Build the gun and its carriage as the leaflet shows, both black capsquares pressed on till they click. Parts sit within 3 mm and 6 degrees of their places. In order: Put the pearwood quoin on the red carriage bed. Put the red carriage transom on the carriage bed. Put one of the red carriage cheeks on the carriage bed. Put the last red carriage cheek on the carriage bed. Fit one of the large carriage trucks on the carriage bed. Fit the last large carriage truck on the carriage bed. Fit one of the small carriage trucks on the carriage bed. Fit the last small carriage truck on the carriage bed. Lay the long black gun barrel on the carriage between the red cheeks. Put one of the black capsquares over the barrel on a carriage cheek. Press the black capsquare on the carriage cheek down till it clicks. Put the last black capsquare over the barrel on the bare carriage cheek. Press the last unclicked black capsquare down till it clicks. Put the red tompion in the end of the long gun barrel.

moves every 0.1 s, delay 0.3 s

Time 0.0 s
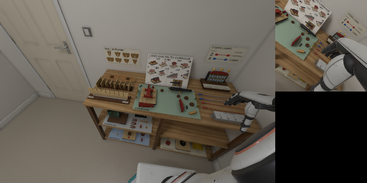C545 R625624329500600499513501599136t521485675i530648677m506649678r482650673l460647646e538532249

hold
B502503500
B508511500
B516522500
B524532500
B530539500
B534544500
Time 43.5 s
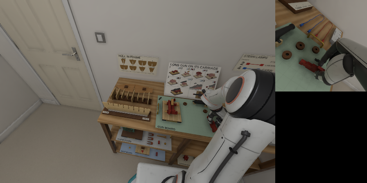C545 R632675348500600499599500489004t522549677i522586678m509562606r486557593l470555584e559540282

Rt500504500i500496500
Rt500501500i500499500
Rt501507497i501493497m500500498r500500498l500500498
Rt502515495i503486495m500499495r500500496l501500496
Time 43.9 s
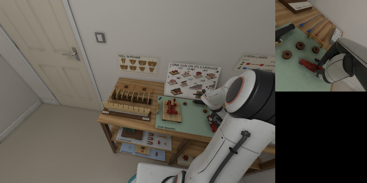C545 R632675348500600499599500489000t521553677i523582678m509562606r486557593l470555584e559540282

Rt502520493i503482493r500500496l501501496
Rt502519493m500500495r500500496l501501496
Rm500500495r500500496l501501496
Rr500501496
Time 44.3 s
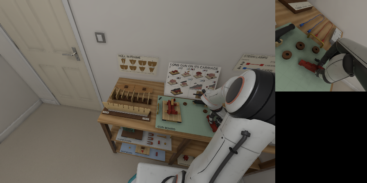C545 R632675348500600499599500489000t521554676i523580678m509562602r486557590l470555581e559540282

Rm500500496r500501496l500501497
Rm500500496r500501496l500501497
R500495499
R500488499m500500496r499501497l500501497
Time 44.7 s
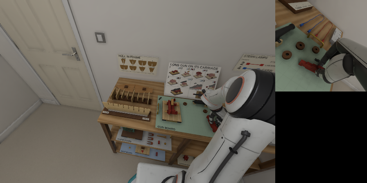C545 R632675348500600499599500489000t521555676i523580677m509562597r486558585l470557577e559540282

R500482500
R500481500m500501497r499502498l500501498
R499486499
R499493499t503518494m500501498r500502499l500501500
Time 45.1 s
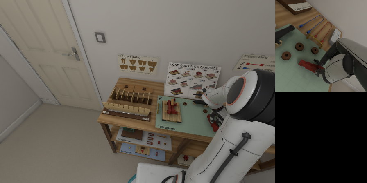C545 R632672348500600499599500489000t521555676i523580677m509562592r486559581l469558573e558539281

hold
hold
R490494504500501501500
R478489510500501502500
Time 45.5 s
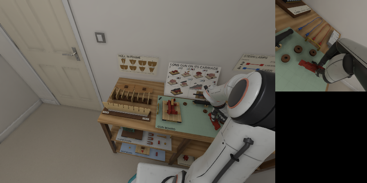C545 R632667348500600499599500489000t521555676i523580677m509564590r486561580l469559572e556538278

R463488518500502504500
R452490523500502506500
R446491527501503508500
R446492526501503509500
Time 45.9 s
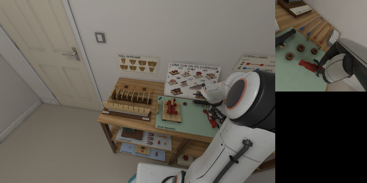C545 R625665351498600499599501488000t521555676i523580677m509564589r486561580l469560572e555537277

R446492526501503509500
R445492527501503510500
R446492526501503509500
R449493524501503508500
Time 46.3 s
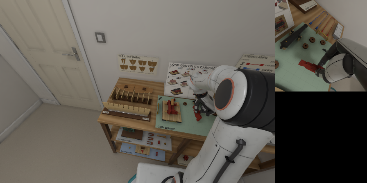C545 R602661363489599501598511483000t521555676i523580677m509564589r486561580l469560572e550537279

R461499518500502506500
R476506511500500505500
R488506505
R497501501501500502500
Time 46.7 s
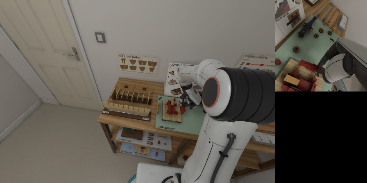C545 R580658374480598503595521478000t521555676i523580677m509564589r486561580l469560572e546538284

hold
hold
R499501499
R499503499
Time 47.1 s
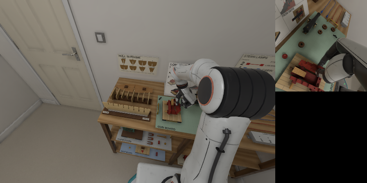C545 R575660376476597503595524478000t521555676i523580677m509564589r486561580l469560572e545540287

R499505499
R499505499
R498505499
R498505499
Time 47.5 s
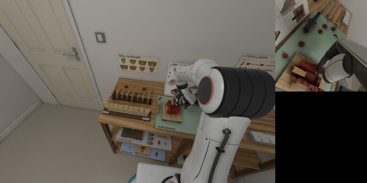C545 R575661376476597503594524478000t521555676i523580677m509564589r486561580l469560572e545540287

R499504499
R500503499
hold
hold
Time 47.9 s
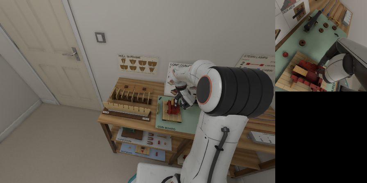C545 R574664376476597503594524478000t521555676i523580677m509564589r486561580l469560572e545540288

R501499499500500499500
R502500499500500498500
R501500499500500497500
R499499499500500495500
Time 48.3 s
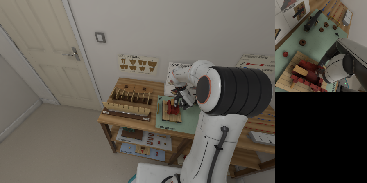C545 R574664376476597503595524478000t521555676i523580677m509564589r486561580l469560572e545540288

R497499499499500492500
R494500500498500489500
R493501500498500488500
R492502500498500487500
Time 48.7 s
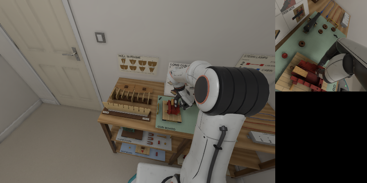C545 R574665376482598502596518478000t521555676i523580677m509564589r486561580l469560572e544541289

R493503500498500489500
R495502500498500492500
R497501499
R499501499
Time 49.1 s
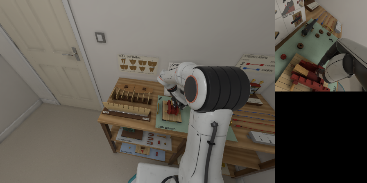C545 R572665376500600499597500478000t521555676i523580677m509564589r486561580l469560572e540542292

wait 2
Rt502509497i502491497
Rt499500500i500499500
Rt500499500i500501500
Rt500499500i499501500
Rt500498500i499502500
Rt500498500i499502500
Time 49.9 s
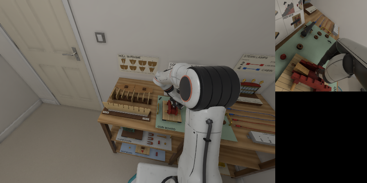C545 R571665377506600498597494478000t521554676i523581678m509564589r486561580l469560572e538544295

Rt500493500i499506500m500499506r500499502l501497503
Rr500497509l500498504
Ri500503500m500499510r500499507l501498508
Rt501498500m500499507r500499504l501500505
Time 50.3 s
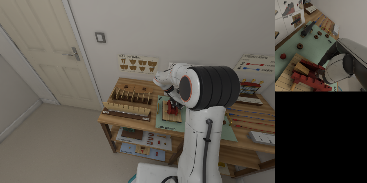C545 R571666377505600498597494478000t521552676i522583678m509564589r486561580l469560572e538544295

R500493499502500500500t501494500i500504500m499501505r500500503l501500502
R500482498504500500500t500489500i499510500m499500503l500500502
R505474496506505503500t500487500i499513500m500500503r500500503
R514473495508514507500m500500503r500500503l500500502
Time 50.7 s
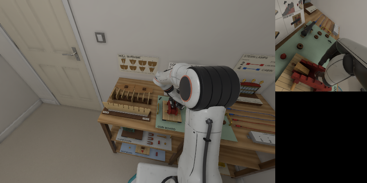C545 R571666377505600498597494478008t521546676i522588678m509562600r486559587l469557580e538544295

R524480495509521510500m500500503r500500503l500500502
R531490495508525511500i500501500r500499502
R534497494507527512500r500499502l501499501
R534500494506528513500l501499501
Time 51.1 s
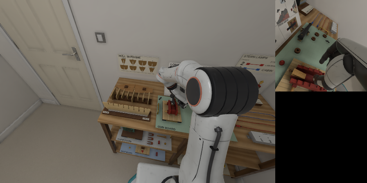C545 R574657376501600507595501468028t521532676i521601678m509562604r486558591l469557582e540540288

R532500493506527512500l501499501
R531500493507527512500
R530499493507527513500
R529499493507526513500
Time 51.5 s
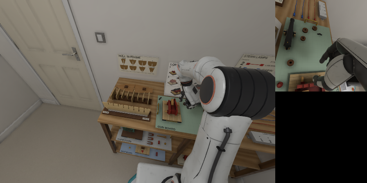C545 R587654375488597521572522435030t521531676i522602678m509562606r486557594l470556584e548540287

R529500493507527513500
R528501493507527513500
R527500494507526513500
R527500493507525514500
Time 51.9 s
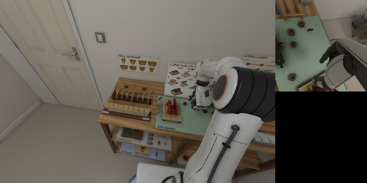C545 R599654373482591537534541415030t521531676i522602678m509562606r486557594l470555584e556542287

R527500493507526514500
R526500493507526514500
R527501494508526515500
R527501493508525515500
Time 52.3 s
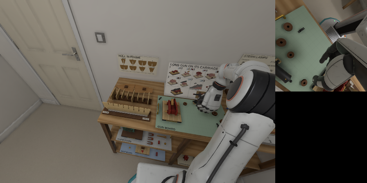C545 R611655371483583553489552415030t521531676i522602678m509562606r486557594l470555584e565544287

R527501493508525515500
R527500494508525516500
R528502494508524516500
R529505494508524516500
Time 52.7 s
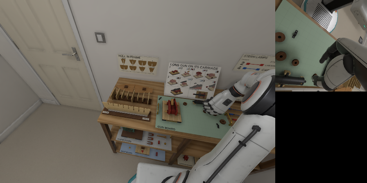C545 R623655370490574567446553435030t521531676i522602678m509562606r486557594l470555584e575546284

R527512494508524517500
R524519495508524519500
R521526495507522519500
R518532496506521519500
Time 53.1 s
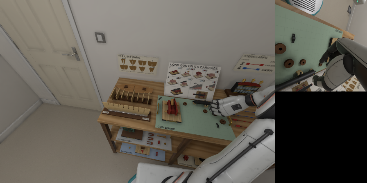C545 R637655368501565576415540467030t521531676i522602678m509562606r486557594l470555584e585550281

R513533499505517517500
R508529502503511512500
R503520503502506506500
hold
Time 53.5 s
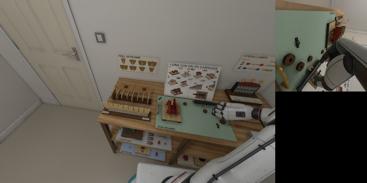C545 R647666367510559580401514502030t521531676i522602678m509562606r486557594l470555584e597559280

R498501500
R498499499500500500500
hold
hold
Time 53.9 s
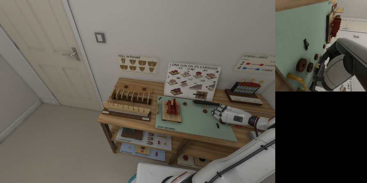C545 R650675368512558581401501514030t521531676i522602678m509562606r486557594l470555584e603566280

hold
hold
R498499500
hold
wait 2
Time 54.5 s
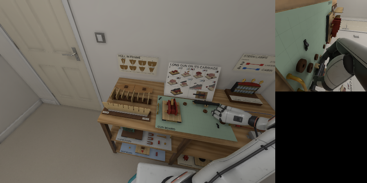C545 R650675368512558581401501514030t521531676i522602678m509562606r486557594l470555584e603566280

R499509503
R499518506500500499500
R499520507
R500514506
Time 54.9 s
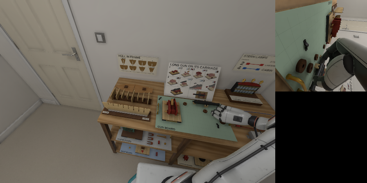C545 R650675368512558581401501514030t521531676i522602678m509562606r486557594l470555584e603566281

R500508503
hold
hold
hold
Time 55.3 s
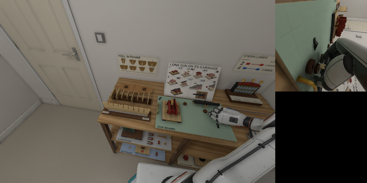C545 R650683371512558581401502514030t521531676i521602678m509562606r486557594l470555584e606571283

Rt500502500i500498500
Rt500504500i500495500
hold
Rt500503500i501494500
Rt500503501i501494500
Ri501494500
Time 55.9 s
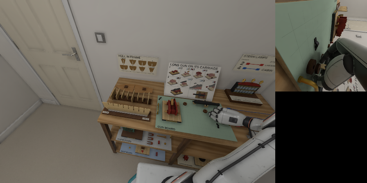C545 R650683371512558581401501514027t521533676i521602678m509562606r486557594l470555584e606572283

Rt500504500i500493499
Rt500506500i500492500
hold
Rt501501499i501497499
